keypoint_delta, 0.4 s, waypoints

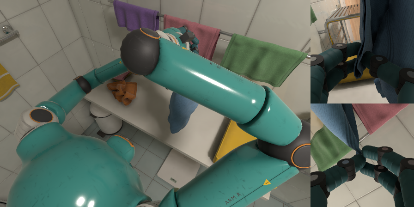R 94 284 412, 51 46 73, -50 -53 68, 0, tips 0 -4 142, 12 7 145, -12 3 144. L 93 513 495, 82 9 -57, -57 22 -79, 0, tips 0 5 142, 12 -7 145, -12 -7 145. Base. Camera 1667, -2 79 61, 100 2 0

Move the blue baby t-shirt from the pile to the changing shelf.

R511504491491503506488504505t500508496i500490496m500495498 L478492498509511514507512515t500490495i500509496m500508497
